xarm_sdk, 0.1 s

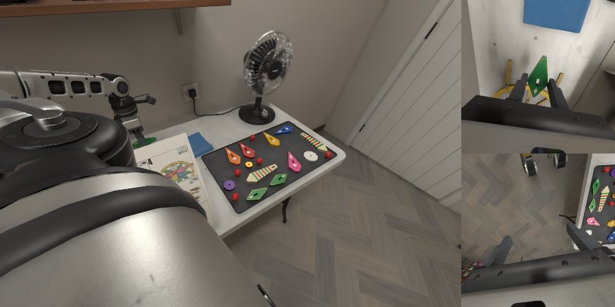R 385 -121 1138, 0 0 -100, 0 100 0, 110. L 152 634 856, 0 0 -100, -18 -98 0, 41. Base. Head 49 46. Camera 93 61 1267, 46 52 -72, 75 -66 0
right.set_servo_cartesian([384.5, -120.5, 1138.4, 180.0, 0.0, 180.0])
right.set_gripper_position(850)
left.set_servo_cartesian([151.9, 634.0, 855.5, -179.9, -0.1, -10.3])
left.set_gripper_position(315)
base.move(0.0, 0.0, 0.0)
head.move(48.7, 45.9)

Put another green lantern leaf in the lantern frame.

right.set_servo_cartesian([384.4, -120.5, 1138.3, 180.0, 0.0, 180.0])
left.set_servo_cartesian([113.9, 642.2, 855.5, -179.9, -0.1, -2.3])
left.set_gripper_position(237)
base.move(0.3, 0.0, 0.0)
head.move(48.6, 45.9)
